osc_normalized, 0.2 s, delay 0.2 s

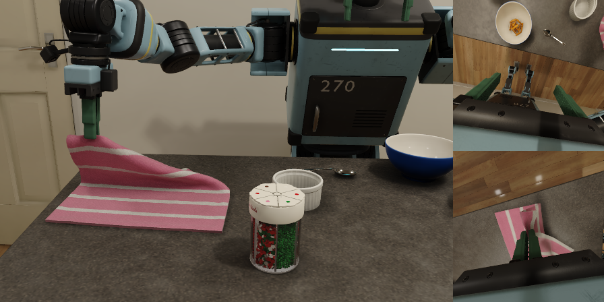R 610 -582 1034, 9 -5 -100, -100 4 -9, 4. L 364 -31 1224, 0 0 -100, 0 -100 0, 110. Camera 1388 -294 1291, -94 -5 -35, -5 100 0

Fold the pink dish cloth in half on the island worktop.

[0.166, -0.015, -0.180, -0.081, -0.153, -0.012, 0.90, 0.000, 0.000, 0.000, 0.000, 0.000, 0.000, -1.00]
